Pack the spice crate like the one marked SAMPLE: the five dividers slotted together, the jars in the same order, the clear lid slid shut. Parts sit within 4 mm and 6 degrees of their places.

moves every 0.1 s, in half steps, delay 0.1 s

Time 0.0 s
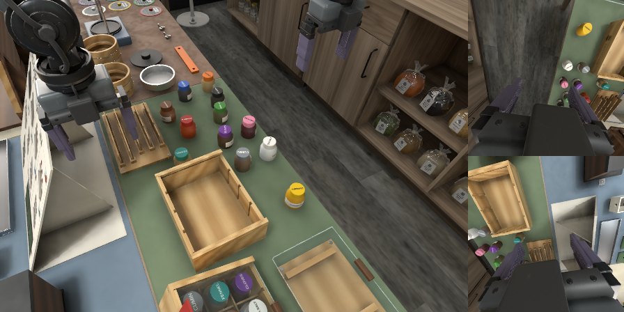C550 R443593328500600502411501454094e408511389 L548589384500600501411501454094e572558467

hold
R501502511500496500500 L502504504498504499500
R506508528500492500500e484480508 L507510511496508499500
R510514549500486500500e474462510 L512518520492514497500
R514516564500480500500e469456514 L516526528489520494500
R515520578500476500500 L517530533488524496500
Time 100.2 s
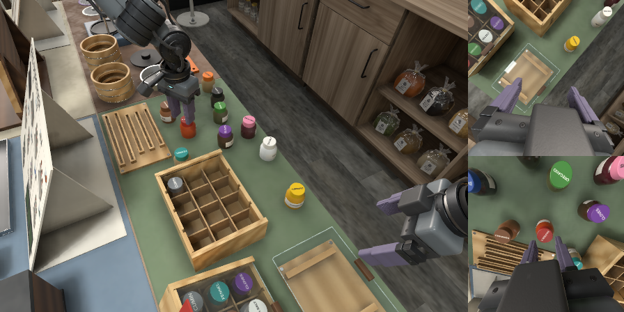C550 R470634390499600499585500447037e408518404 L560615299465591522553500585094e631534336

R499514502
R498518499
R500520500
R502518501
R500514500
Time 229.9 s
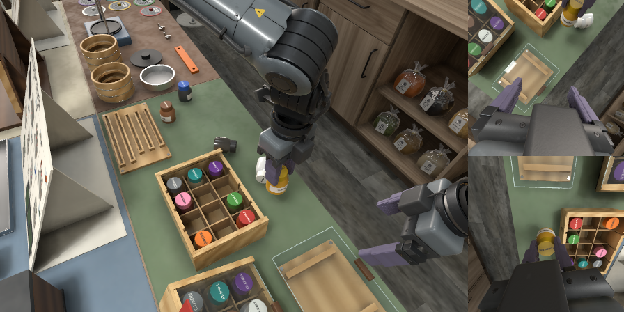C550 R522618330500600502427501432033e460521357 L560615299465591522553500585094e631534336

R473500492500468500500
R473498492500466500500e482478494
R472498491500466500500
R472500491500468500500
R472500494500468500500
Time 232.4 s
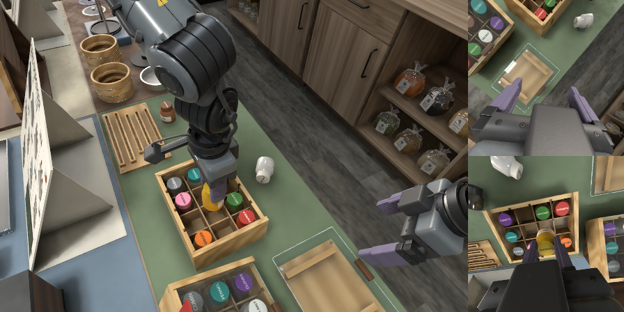C550 R493619322498600501548501412033e443505356 L560615299465591522553500585094e631535336

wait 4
R500502500
R500504500
R501506498
R501508498
R502508501
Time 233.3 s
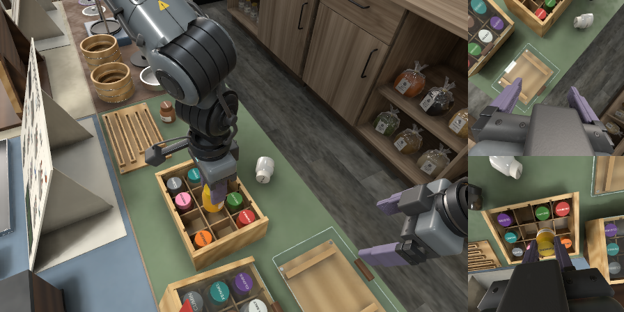C550 R493620321498600501548501412033e443506356 L560615299465591522553500585094e631535336

R502508501
R500510500
R498510499
R498510499
R500510500
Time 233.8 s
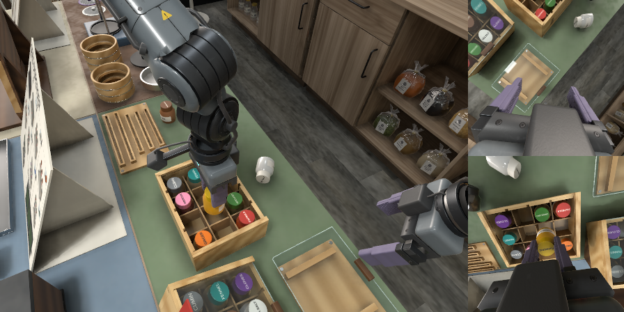C550 R493623321498600501548501412033e444508356 L560615299465591522553500585094e631535336

R500512500498500499500
R500512500
R498510499
R500510500
R500510500
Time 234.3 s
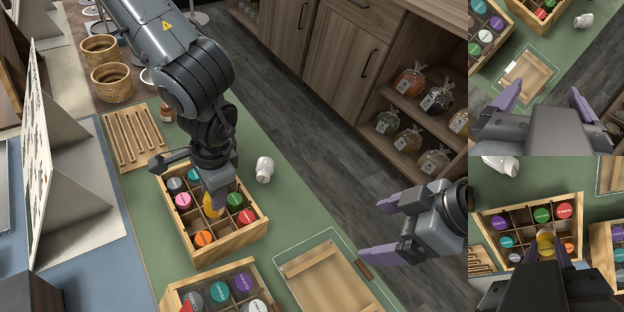C550 R493626321499600500548500412033e445510356 L560615299465591522553500585094e631535336

R500510500
R501510498
R501508498
R500508500
R500508500
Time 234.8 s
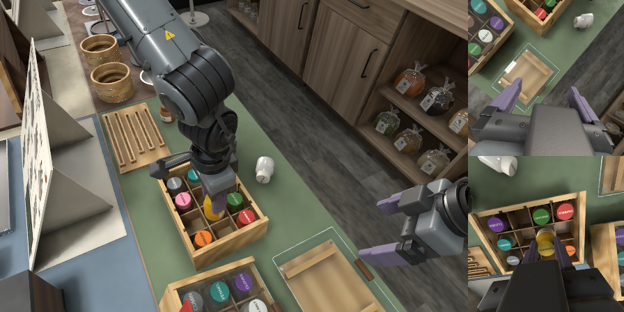C550 R493629321499600500548501412033e446512356 L560615299465591522553500585094e631535336

R500508500
R500508500
R500508500
R499510502
R499510502
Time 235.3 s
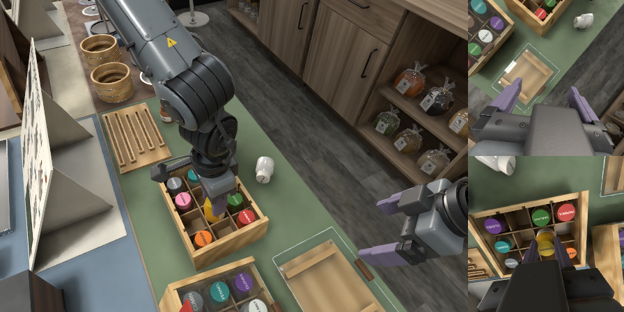C550 R493631321499600500548500412033e447513357 L560615299465591522553500585094e631535336

R500510500
R501510498
R500510500
R500510500
R500512500
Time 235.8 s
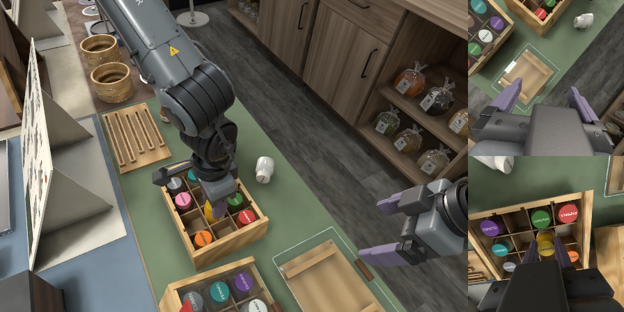C550 R493634321499600500548501412033e448515357 L560615299465591522553500585094e631535336

R500512500
R500510500
R500508500
R500508500
R500508500
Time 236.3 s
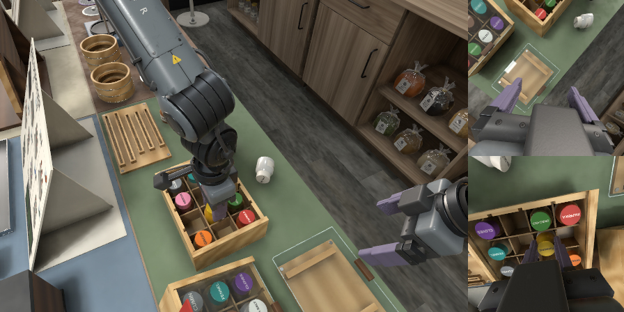C550 R493637321499600500548501412033e450517358 L560615299465591522553500585094e631535336

R500508500
R500506500
R500506500
hold
R500504500
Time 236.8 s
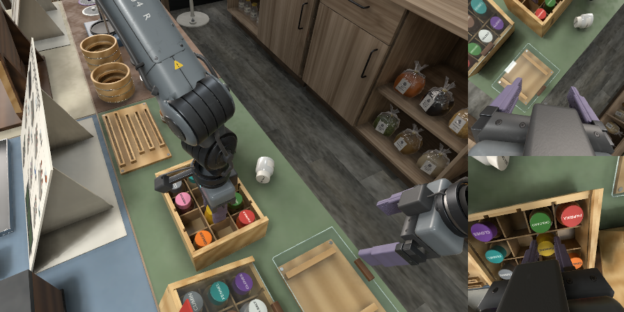C550 R493639321499600500548501412033e451518358 L560615299465591522553500585094e631535336

R500500500
hold
hold
hold
hold
hold
R500500500500500500527
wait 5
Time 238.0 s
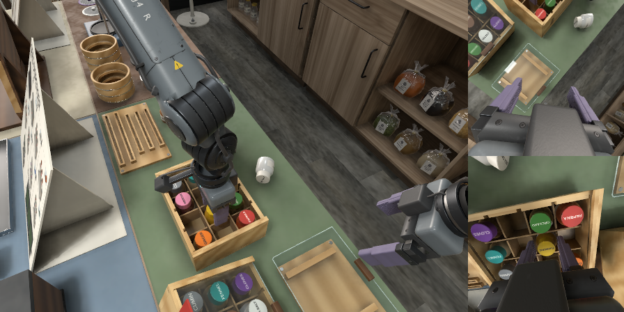C550 R493639321499600500548501412052e451518358 L560615299465591522553500585094e631535336

hold
hold
R500482500
R502462501
R503444502502498501500
R509436507503494500500
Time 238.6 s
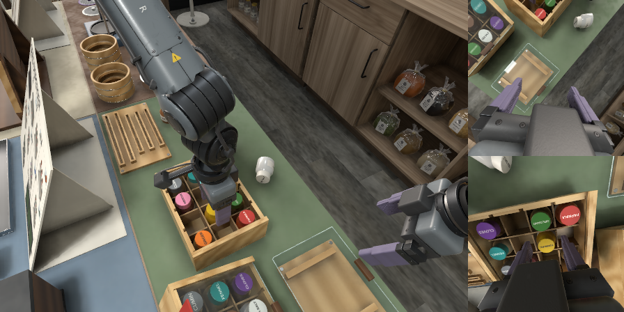C550 R493634322499600500548501412060e447514357 L560615299465591522553500585094e631535336

R522456520505482494500
R533482533507472491500
R542496538510468487500
R543500536510468487500
R540500536511468489500
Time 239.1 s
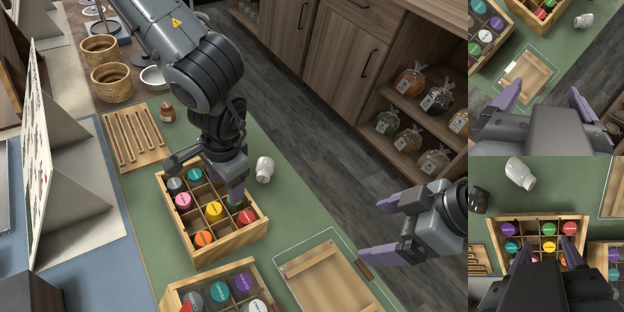C550 R500625328505600505563501423060e446510356 L560615299465591522553500585094e631535336

R541500539513466490500
R541500539512466491500e528496486
R539500538512468491500
R537500537513468493500
R537502537513468493500
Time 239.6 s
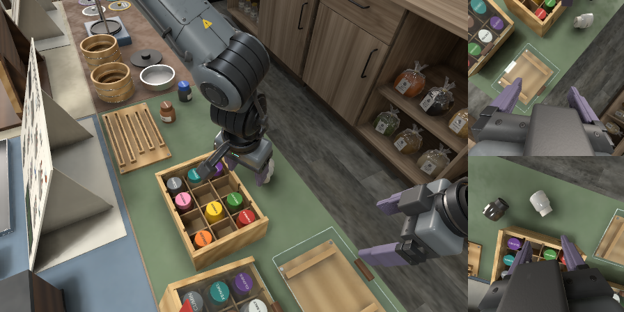C550 R513625340510597520586501449060e454511353 L560615299465591522553500585094e631535336

R537510537513468493500
R531520535515470494500
R525534530515472497500
R518544522512476497500
R513542515510484497500e552540515
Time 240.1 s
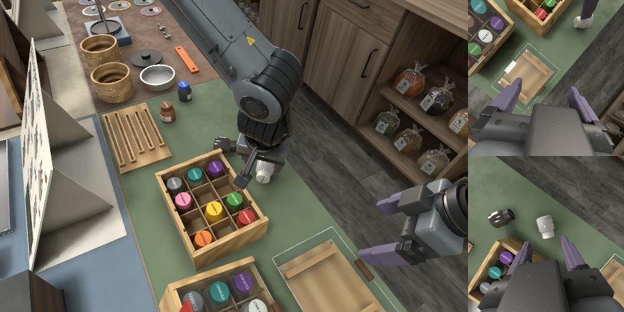C550 R521630349508594535596501474060e466515352 L560615299465591522553500585094e631535336

R507532508507490498500e536538518
R500518503503494500500
hold
hold
R500498500500500500500
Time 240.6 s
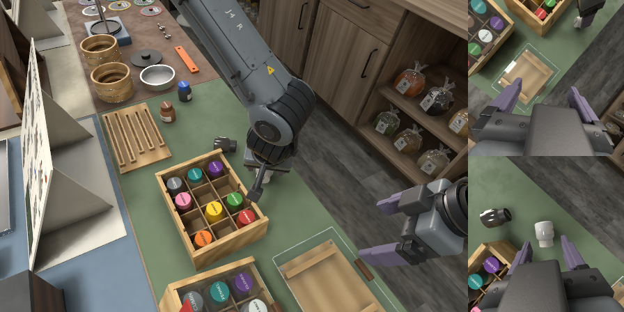C550 R523637351506591540599501483060e475522354 L560615299465591522553500585094e631535336

hold
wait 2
R499502502500502500500
R498506503500504500500
R498508506500506500500
R499510507
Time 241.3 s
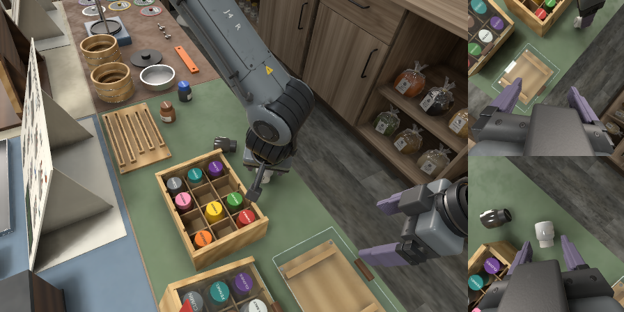C550 R523637351507591540598501482060e474522355 L560615299465591522553500585094e631535336

R501510506
R502510504e504514508
R500510503
R498512506
R501512506e503516510
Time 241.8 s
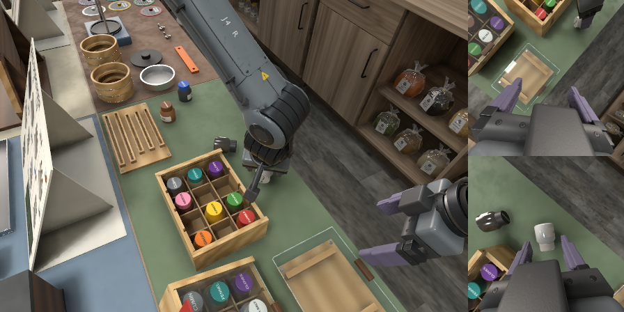C550 R523640353507591540598501480060e474525357 L560615299465591522553500585094e631534336

R502512504
R502510504
R502510504
R502510504
R501510506
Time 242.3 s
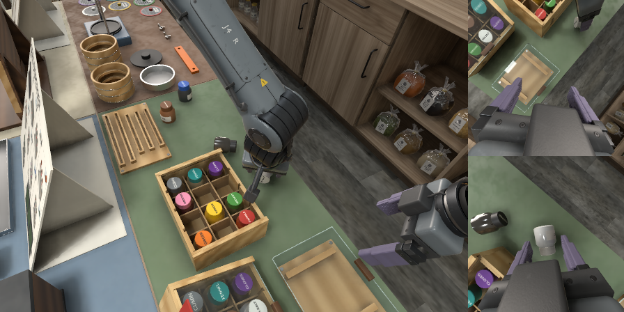C550 R523643354507591540598501480060e475528358 L560615299465591522553500585094e631535336

R501510506
R502512504
R502510504
R502508504
R500508503
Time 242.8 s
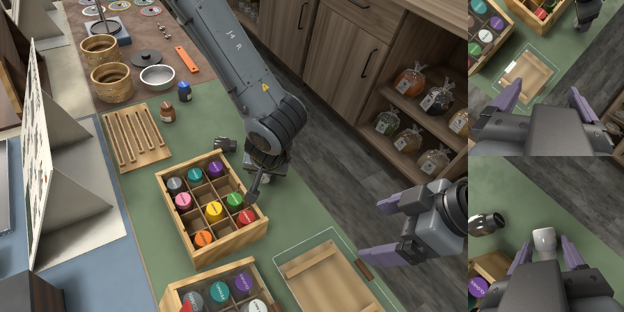C550 R523646355507591540598501480060e477529360 L560615299465591522553500585094e631535336

R500508503
R500508503
R500504503
hold
R500500500
